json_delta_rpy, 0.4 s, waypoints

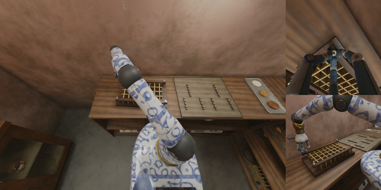R 579 323 95, 0 1 -100, 30 -95 -1, 6, tips 0 -11 143, 19 7 147, -2 2 140. Base. Head 0 57. Camera 9 151 728, 54 0 -84, 0 -100 0

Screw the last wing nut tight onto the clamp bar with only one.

{"arm": {"position": {"x": -2.9, "y": 7.6, "z": -1.2}, "rotation": {"roll": -0.3, "pitch": 0.1, "yaw": -41.4}, "grip": 0.00, "thumb": {"thumb_x": 0.0, "thumb_y": 5.3, "thumb_z": -2.1}, "index": {"index_x": -20.9, "index_y": -6.6, "index_z": -10.2}, "middle": {"middle_x": 1.6, "middle_y": -1.7, "middle_z": -1.2}}, "base": {"forward": 0.1, "left": 0.0, "turn_left": 0.0}, "head": {"pan": 0.1, "tilt": 0.0}}
